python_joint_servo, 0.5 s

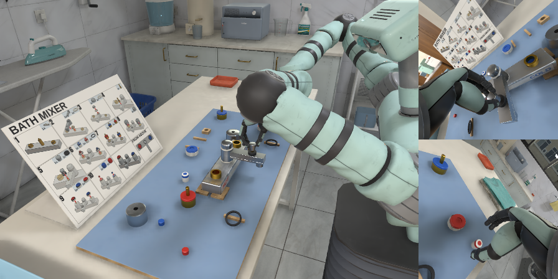R joints 137 79 -116 132 -135 119 -76, 452 -291 98, 0 0 -100, 31 -95 0, 54, tips 13 6 105, 20 72 105, 5 73 106. L joints 131 38 -89 114 121 -115 160, 468 -1 126, -1 4 -100, -94 -34 -1, 13, tips 13 -27 104, 19 -51 105, 5 -53 106. Torso joints 132. Base. Camera 264 759 587, 36 -79 -50, -92 -40 -3
right.servo_j([2.396, 1.385, -2.026, 2.296, -2.352, 2.078, -1.334])
right.gripper.move(0.054)
right.move_thumb(0.013, 0.006, 0.105)
right.move_index(0.020, 0.072, 0.105)
right.move_middle(0.005, 0.073, 0.106)
left.servo_j([2.294, 0.662, -1.554, 1.989, 2.106, -2.013, 2.785])
left.gripper.move(0.013)
left.move_thumb(0.013, -0.027, 0.104)
left.move_index(0.019, -0.051, 0.105)
left.move_middle(0.005, -0.053, 0.106)
torso.move(0.132)
base.move(0.000, 0.000, 0.000)

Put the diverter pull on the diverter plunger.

right.servo_j([2.394, 1.385, -2.026, 2.296, -2.353, 2.077, -1.333])
left.servo_j([2.288, 0.659, -1.559, 1.995, 2.097, -2.009, 2.791])
left.gripper.move(0.000)
left.move_thumb(0.015, -0.054, 0.092)
left.move_index(0.018, -0.038, 0.100)
left.move_middle(0.004, -0.037, 0.097)
